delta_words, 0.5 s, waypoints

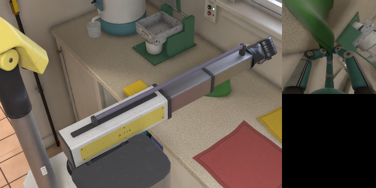R 334 1079 1390, -38 66 64, -40 -75 53, 5, tips 0 -8 146, 9 8 148, -9 8 147. Camera 2114, -4 67 74, 100 6 0

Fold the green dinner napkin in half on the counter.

R left 3 down 10 near 21 tipaway 2 cw 5 tipright 12 close 5t500505497i500497499m500498500
